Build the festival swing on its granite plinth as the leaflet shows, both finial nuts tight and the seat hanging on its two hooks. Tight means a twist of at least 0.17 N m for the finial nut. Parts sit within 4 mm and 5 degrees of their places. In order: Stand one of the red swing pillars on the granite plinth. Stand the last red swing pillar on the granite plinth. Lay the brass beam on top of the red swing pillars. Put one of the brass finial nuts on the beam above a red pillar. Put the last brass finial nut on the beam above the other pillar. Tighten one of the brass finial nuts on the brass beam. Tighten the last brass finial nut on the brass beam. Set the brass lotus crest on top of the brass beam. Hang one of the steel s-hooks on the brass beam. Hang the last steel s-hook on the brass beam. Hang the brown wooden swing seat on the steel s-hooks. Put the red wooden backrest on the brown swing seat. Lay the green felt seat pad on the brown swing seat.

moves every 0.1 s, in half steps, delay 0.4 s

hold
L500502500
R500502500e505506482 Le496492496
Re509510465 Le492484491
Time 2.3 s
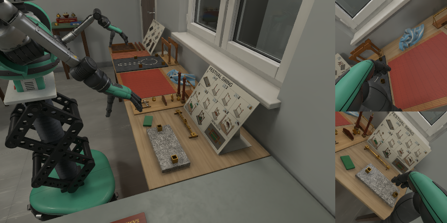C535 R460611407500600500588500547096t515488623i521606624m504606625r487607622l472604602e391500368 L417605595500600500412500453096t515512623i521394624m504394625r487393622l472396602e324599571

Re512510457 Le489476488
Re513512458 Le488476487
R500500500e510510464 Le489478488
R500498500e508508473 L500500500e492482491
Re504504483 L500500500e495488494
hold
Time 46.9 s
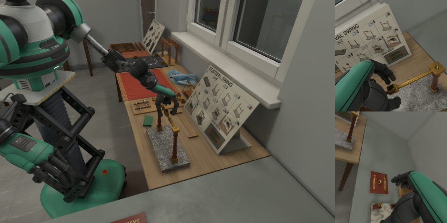C535 R426611333500600500599500486096t515488623i521606624m504606625r487607622l472604602e343503332 L502624422503598479406496465036t515479624i524428625m506428625r490460563l479460558e434596495

L500466500r499499501
L500482500
hold
hold
L499492520501500499500m501499500
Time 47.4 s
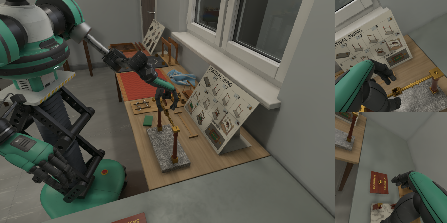C535 R426611333500600500599500486096t515488623i521606624m504606625r487607622l472604602e343503332 L502616421503598479406496465036t515479624i524428625m506428625r491461565l479461559e436594494

L498484545e507494543
L501482572503498500500e506492563
L505486591506496500500
L510504605506494503500
L515520611506492503500
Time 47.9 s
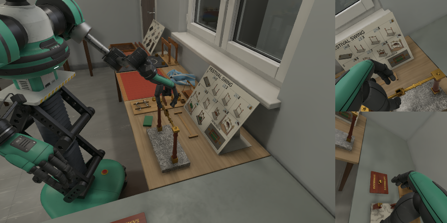C535 R426611333500600500599500486096t515488623i521606624m504606625r487607622l472604602e343503332 L502614424504598480406497465036t515479624i524428625m506428625r490460566l479461559e436594495

L521538608507492505500
L525550604507492505500e475498564
L528560602504492504500e475498558
L530564598504490504500e477498549
L529568593504490504500
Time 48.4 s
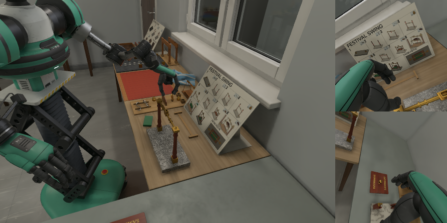C535 R426611333500600500599500486096t515488623i521606624m504606625r487607622l472604602e343503332 L505616453503599485409497459036t515479624i524428625m507427625r490460566l479461559e432594516

L529568593504492504500
L529570593503494506500
L527570595503494506500
L524564597504496504500
L524558600504498504500
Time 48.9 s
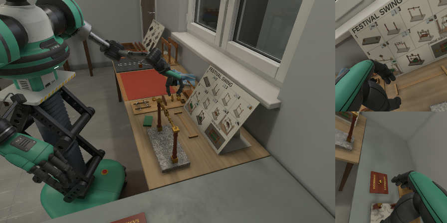C535 R426611333500600500599500486096t515488623i521606624m504606625r487607622l472604602e343503332 L513634480499599489412494452036t515479624i524428625m507427625r490460566l479461559e426594529

L521548606504500504500
L517540607504502504500e495482527
L511528601504504502500
L507516591504506502500
L504514570
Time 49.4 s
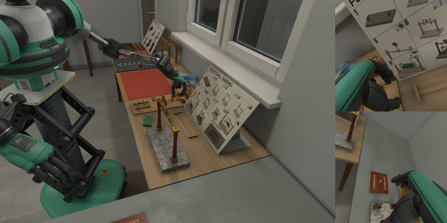C535 R426611333500600500599500486096t515488623i521606624m504606625r487607622l472604602e343503332 L519649504494599492414491450036t515479624i524428625m507427625r490460566l479461559e424593533

L502518547501504501500
L500528524
L500530508
L499522499
hold
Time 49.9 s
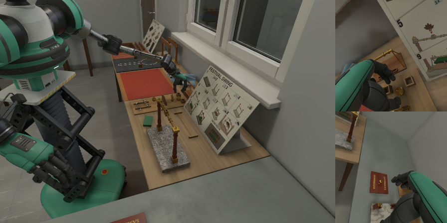C535 R426611333500600500599500486096t515488623i521606624m504606625r487607622l472604602e343503332 L521657528491599495412490453036t515479624i524428625m507427625r490460566l479461559e422589539

L500500500
hold
L500502500
L500514500
L500526500
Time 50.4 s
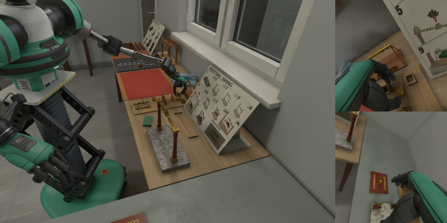C535 R426611333500600500599500486096t515488623i521606624m504606625r487607622l472604602e343503332 L521661529491599495412490454036t515479624i524428625m507427625r490460566l479461559e422590538

L500530500
L500530500
L500526500
L500522500
L500512500
hold
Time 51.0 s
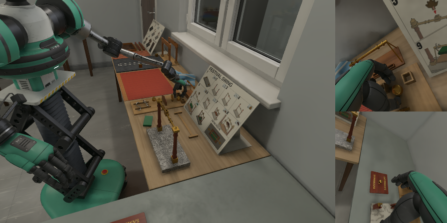C535 R426611333500600500599500486096t515488623i521606624m504606625r487607622l472604602e343503332 L521667529491599495412490454036t515479624i524428625m507427625r490460566l479461559e423591536

Li500499501
hold
Lt500497500i500501500m499502500
Lt500495500i500505500m500505500
Lt500495500m500505500
Lt500495500i500505500m500505500
Lt500496500i500505500m500505500
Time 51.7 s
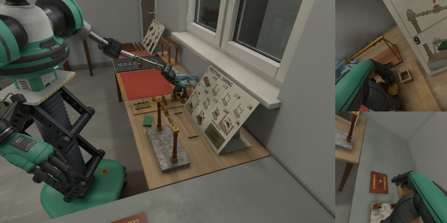C535 R426611333500600500599500486096t515488623i521606624m504606625r487607622l472604602e343503332 L521670529491600495412490454036t515479624i523428625m507427625r490460566l479461559e424593534

Lt500496500i500505500m500505500
Lt500495500i500505500m500505500
Lt500501500i500505500m500501500
Lt500498499i500502499m500501499
Lt500492497i499503498m500504498r500500499l500500499
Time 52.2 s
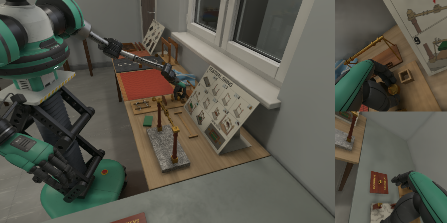C535 R426611333500600500599500486096t515488623i521606624m504606625r487607622l472604602e343503332 L521670529491600495412490454022t515472625i524434625m506435625r490460566l479461559e424593534

Lt501485496i499504498m500506498r500500497l500500497
Lt501484496i499506499m499507498l501500497
Li499506499r500500497
L500498500t501487496r500500497l501499498
L500484500i499507498m500507497l500500498
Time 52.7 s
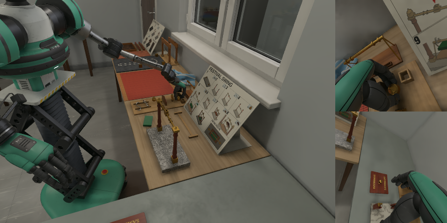C535 R426611333500600500599500486096t515488623i521606624m504606625r487607622l472604602e343503332 L521670529491599495412490454018t515471624i524437625m507437625r490460566l479461559e424593534

L501468501r500500497l500500498
L500462503r500499497l500500498
L500468500
L500482500r500499497l500499498
hold
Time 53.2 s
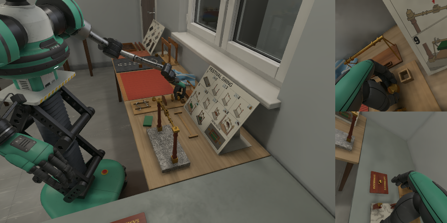C535 R426611333500600500599500486096t515488623i521606624m504606625r487607622l472604602e343503332 L521668529491599495412490454017t515469624i523437625m506437625r490460561l479460555e423592535

hold
L499486482499502499500r500499499l500499499
L499472460497506497500
L500456438496512496500e497494511
L501444421497516494500r500499499e500492508
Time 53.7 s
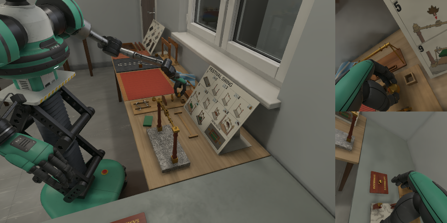C535 R426611333500600500599500486096t515488623i521606624m504606625r487607622l472604602e343503332 L521663529491599495412490454017t515469624i524437625m506437625r490459557l478459552e422591537

L500436408496518493500
L497434399495520494500
L497434397496522496500
L495434396496522496500
L492436396496520496500
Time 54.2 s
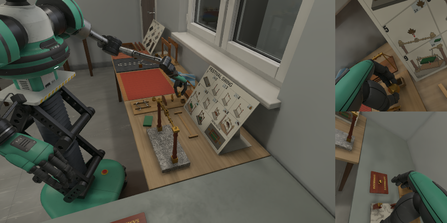C535 R426611333500600500599500486096t515488623i521606624m504606625r487607622l472604602e343503332 L521653514495600494408493462017t515469624i524438625m506437625r490458556l478458551e422590539

L490442395497520497500
L492444393499522499500e533496467
L490446392500524500500e536494462
L489450391500522500500e535494452
L486450388500522500500e536494445
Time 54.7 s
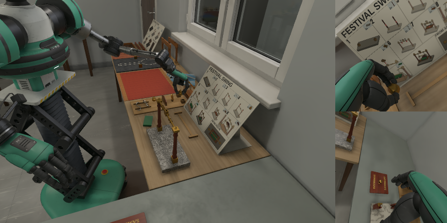C535 R426611333500600500599500486096t515488623i521606624m504606625r487607622l472604602e343503332 L520637489498600491402496479017t515469624i524438625m506437625r490458556l478458551e425590535

L485452386501524501500e537490439
L484456387501524501500e535488435
L485458386501524501500e534484431
L484462385503526503500e534480425
L484466382503528503500
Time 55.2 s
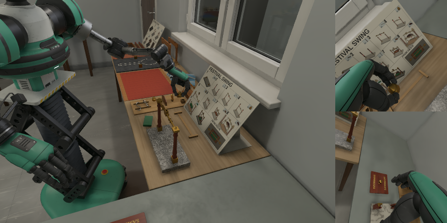C535 R426611333500600500599500486096t515488623i521606624m504606625r487607622l472604602e343503332 L517622457497600492400497502017t515469624i524438625m506437625r490458556l478458551e436589520

L485472380503528503500
L485480380504530502500
L488484383503530500500
L496490398502528496500t500488497r499499500
L501498415502526493500
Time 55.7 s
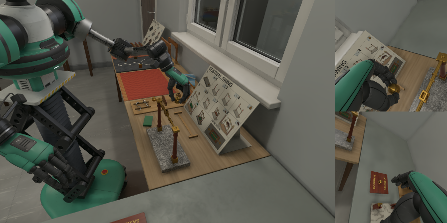C535 R426611333500600500599500486096t515488623i521606624m504606625r487607622l472604602e343503332 L513612429493600495403495523017t515469624i524438625m506437625r490458556l478458551e443584504

L504508442502520493500e505472461
L504520466500512494500e506476483
L505528487e506488500
L501532499e504496507
L501522504e502500509
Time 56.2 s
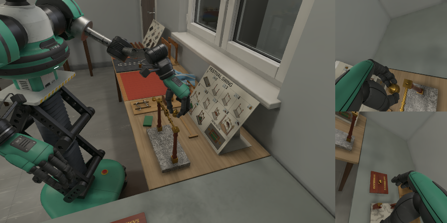C535 R426611333500600500599500486096t515488623i521606624m504606625r487607622l472604602e343503332 L511609398494600501413494550017t515470624i524438625m506437625r490457556l478458551e446574479

L501506501e501500504
hold
hold
L500500500
L499504501501502501500
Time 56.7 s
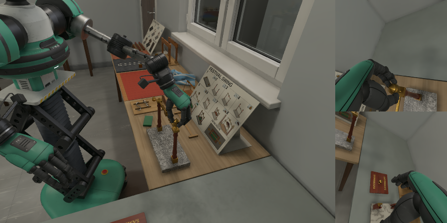C535 R426611333500600500599500486096t515488623i521606624m504606625r487607622l472604602e343503332 L511616395496600502415496553017t515470624i524438625m506437625r489457556l478458551e447572479

L499508501503502503500
L499510501e503494497
L499510499501500501500e503492500
L500510500e503496500
L500510500e501500501
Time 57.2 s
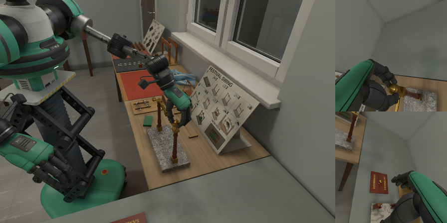C535 R426611333500600500599500486096t515488623i521606624m504606625r487607622l472604602e343503332 L511617396495600502415494553017t515470624i524438625m506437625r489457556l478458551e447573479

L500510503e500500503
hold
hold
L500506500
hold
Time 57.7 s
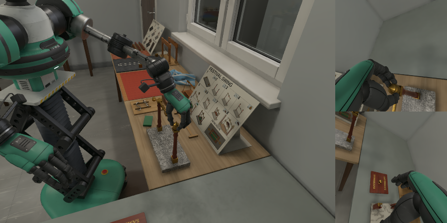C535 R426611333500600500599500486096t515488623i521606624m504606625r487607622l472604602e343503332 L511619395494600503416494553017t515470624i524438625m506437625r489457556l478458551e448571479

L501500501
hold
hold
hold
L500498500
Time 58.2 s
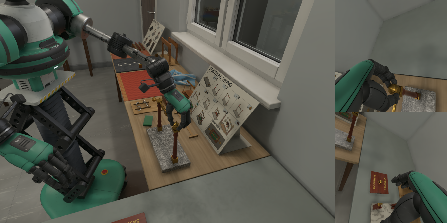C535 R426611333500600500599500486096t515488623i521606624m504606625r487607622l472604602e343503332 L511619395494600503416494553017t515470624i524438625m506437625r489457556l478458551e448571479

hold
L500500500
hold
Lt501488497i499506498m500506498
Lt500495499i500503499m500503499
Lt500501500i500499500m500499500
Lt500501500
Lt500501500i500498500m500498500
Lt500502500i500498500m500498500
Lt500504500i500496500m500496500
Lt500508500i500492500m500492500r500502503l501502502
Lt500506500r500501503l501503503
Li500495500r500502507l501502505
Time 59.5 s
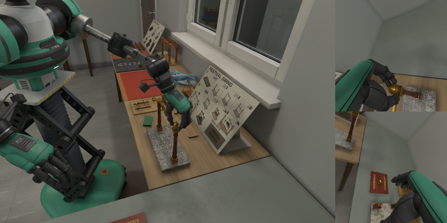C535 R426611333500600500599500486096t515488623i521606624m504606625r487607622l472604602e343503332 L511619396494600503416493553022t515472624i524436625m506435625r489457556l478458551e448571479

Lr500500504
Lr500500503l500500503
Lr500500502
Lr500500502l500500502
Lr500500502
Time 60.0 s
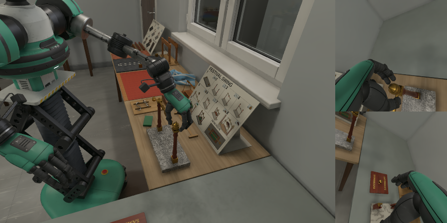C535 R426611333500600500599500486096t515488623i521606624m504606625r487607622l472604602e343503332 L511619396494600503416493553037t515479624i524428625m506427625r490459562l479461556e448571479

Lr500500502l501500502
hold
L500486500r500501501
L499468499
L499458499
L500458500
L499470501
hold
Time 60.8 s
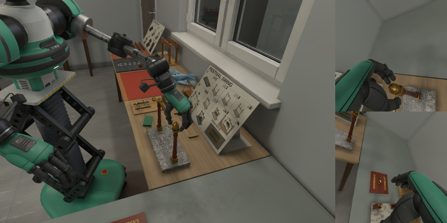C535 R426611333500600500599500486096t515488623i521606624m504606625r487607622l472604602e343503332 L511618395494600503416493553037t515479624i524427625m506427625r490459566l479461560e448571479

hold
L505496523499500501500
L509492549500498503500
L514490577498496504500
L514490595498494504500
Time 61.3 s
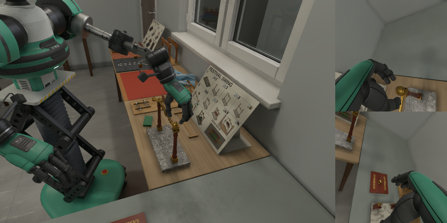C535 R426611333500600500599500486096t515488623i521606624m504606625r487607622l472604602e343503332 L511610395494600503416494553037t515479624i524427625m506427625r490460566l479461560e449568480

L515490614500494506500e503506592
L513494621500494506500e497504595
L512498622500494506500e488506593
L508504621500494506500e481508588
L503510622498494507500e475508588
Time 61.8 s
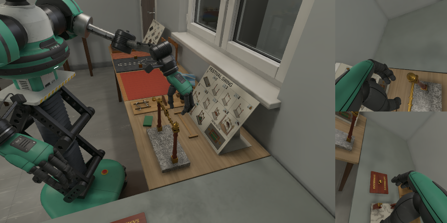C535 R426611333500600500599500486096t515488623i521606624m504606625r487607622l472604602e343503332 L514608413492600502414492550037t515479624i524427625m506427625r490460566l479461560e450571498

L498518622500494506500e468508589
L491526620498494504500
L484534615500494503500
L477544611500494503500
L469552605499494501500
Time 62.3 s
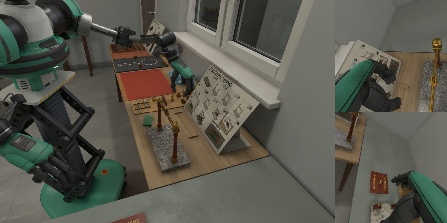C535 R426611333500600500599500486096t515488623i521606624m504606625r487607622l472604602e343503332 L516609446487599500412489545037t515479624i524427625m506427625r490460566l479461560e444573523

L462562600500494500500
L458566596500494497500
L451570588500494497500
L446568583502494496500
L443568580500494494500
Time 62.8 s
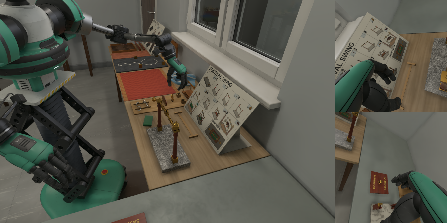C535 R426611333500600500599500486096t515488623i521606624m504606625r487607622l472604602e343503332 L511619473486599499410488541037t515479624i524427625m506427625r490460566l479461560e433575541

L443568582500494494500
L443564585502494493500
L441558587502494490500
L445550585500494492500
L454540580502496493500
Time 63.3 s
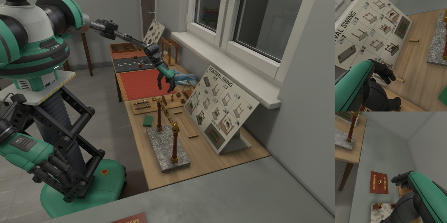C535 R426611333500600500599500486096t515488623i521606624m504606625r487607622l472604602e343503332 L496639499491600498407492535037t515479624i524427625m506427625r490460566l479461560e410569560

L466536564503496494500
L477536543
L489536524501498499500
L498534510
L501522501
